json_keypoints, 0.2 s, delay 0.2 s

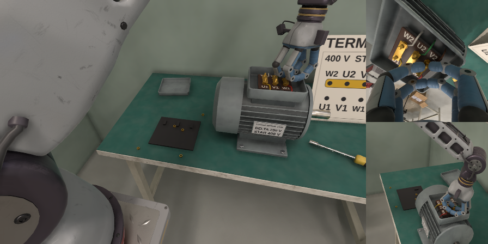R 770 -367 226, -20 4 -98, 62 -77 -16, 5, tips 18 -10 130, 18 11 131, -18 6 130, -18 -6 129. Base. Camera 225 -214 535, 70 23 -68, 25 -96 -7
{"arm": {"points": [793.4, -371.5, 343.4, 761.7, -357.0, 227.8, 777.3, -376.4, 223.9], "thumb": [18.4, -10.4, 129.9], "index": [18.4, 10.8, 130.7], "middle": [-18.4, 6.3, 129.7], "ring": [-18.4, -6.1, 129.5]}, "base": [0.0, 0.0, 0.000]}

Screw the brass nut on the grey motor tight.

{"arm": {"points": [793.4, -371.5, 343.3, 760.0, -355.0, 228.2, 778.9, -378.4, 223.4], "thumb": [18.4, -13.6, 129.8], "index": [18.4, 14.3, 130.6], "middle": [-18.4, 9.5, 130.0], "ring": [-18.4, -9.4, 129.7]}, "base": [-0.2, 0.0, 0.000]}
